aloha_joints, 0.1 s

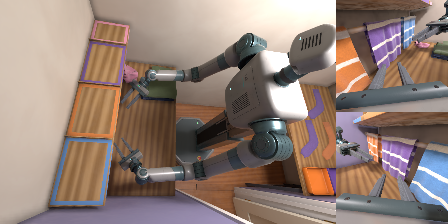R joints 14 12 -13 90 65 -49 -49, 690 -72 193, 60 72 -36, 75 -66 -7, 44. L joints 15 12 2 82 72 -62 -68, 700 177 175, 58 -73 -37, -78 -63 0, 42. Torso joints 939. Base. Camera 577 339 1202, -16 -35 -92, -98 -1 17
[0.264, 0.217, 0.044, 1.429, 1.255, -1.077, -1.186, 0.32, 0.244, 0.215, -0.224, 1.570, 1.126, -0.847, -0.848, 0.34, 0.939, 0.000, 0.000, 0.000]

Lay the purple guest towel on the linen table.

[0.318, 0.214, 0.035, 1.266, 1.277, -1.056, -1.291, 0.32, 0.301, 0.205, -0.252, 1.390, 1.205, -0.810, -1.018, 0.36, 0.939, 0.000, 0.000, 0.000]
